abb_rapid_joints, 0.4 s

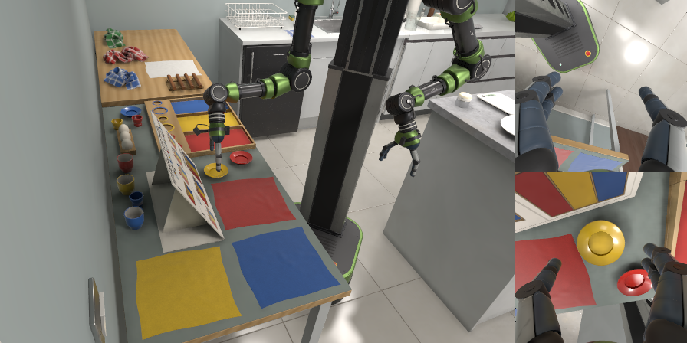R joints 38 -6 98 38 -80 105, 407 -389 883, 0 0 -100, -82 -57 0, 118, tips 0 -68 146, 12 67 147, -12 67 147. L joints -38 -53 130 -39 -88 -72, 151 253 919, 0 0 -100, 43 90 0, 113, tips 0 65 146, 12 -64 147, -12 -64 147. Torso joints 769. Base. Camera 1429 157 1685, -75 -28 -60, -40 91 8
T_ROB_R: MoveAbsJ [37.7,-6.3,98.0,38.4,-80.0,104.8], vmax, fine, tool0;
T_ROB_R: g_MoveTo 118.1;
T_ROB_R: Set_thumb [0.0,-68.3,145.6];
T_ROB_R: Set_index [11.5,66.9,146.7];
T_ROB_R: Set_middle [-11.5,66.9,146.7];
T_ROB_L: MoveAbsJ [-38.3,-52.5,130.0,-38.7,-88.5,-72.3], vmax, fine, tool0;
T_ROB_L: g_MoveTo 112.7;
T_ROB_L: Set_thumb [0.0,65.4,145.8];
T_ROB_L: Set_index [11.5,-64.4,146.6];
T_ROB_L: Set_middle [-11.5,-64.4,146.6];
Set_torso [769.1];
Set_base [0.0,0.0,0.0];

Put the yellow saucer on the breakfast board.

T_ROB_R: MoveAbsJ [37.7,-6.1,96.1,38.6,-78.7,103.7], vmax, fine, tool0;
T_ROB_R: g_MoveTo 116.0;
T_ROB_R: Set_thumb [0.0,-66.3,146.2];
T_ROB_R: Set_index [11.5,64.9,147.2];
T_ROB_R: Set_middle [-11.5,64.9,147.2];
T_ROB_L: MoveAbsJ [-37.3,-52.5,129.9,-38.8,-87.8,-72.9], vmax, fine, tool0;
T_ROB_L: g_MoveTo 112.5;
T_ROB_L: Set_thumb [0.0,65.7,145.7];
T_ROB_L: Set_index [11.5,-64.5,146.5];
T_ROB_L: Set_middle [-11.5,-64.5,146.5];
